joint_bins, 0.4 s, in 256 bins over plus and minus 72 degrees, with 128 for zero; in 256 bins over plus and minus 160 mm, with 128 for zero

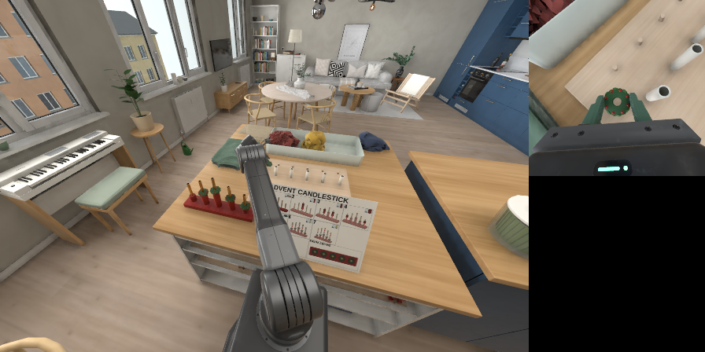R joints -29 84 25 -36 65 -93, 842 240 68, 41 -39 -83, -69 -73 0, 46. Torso joints 544. Base. Head 15 40. Camera -84 24 755, 74 19 -65, 25 -97 0

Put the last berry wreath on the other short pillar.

122 117 147 126 122 136 93 128 128 128 128 128 128
